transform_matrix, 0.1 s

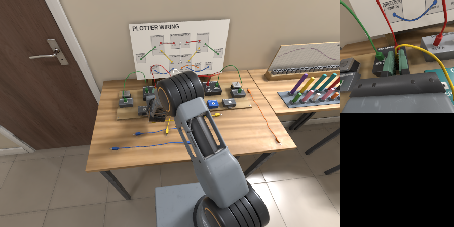R 665 163 69, 98 -1 -19, -1 -100 0, 11. Base. Head -7 52. Camera 15 158 692, 62 -7 -78, -11 -99 0
matrix: 0.194 -0.007 0.981 0.665 -0.003 -1.000 -0.007 0.163 0.981 -0.001 -0.194 0.069; gripper: 0.011
base: 0.000 0.000 0.000
head: -0.113 0.899

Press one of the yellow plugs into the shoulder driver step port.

matrix: 0.198 -0.007 0.980 0.665 -0.004 -1.000 -0.006 0.163 0.980 -0.002 -0.198 0.069; gripper: 0.024
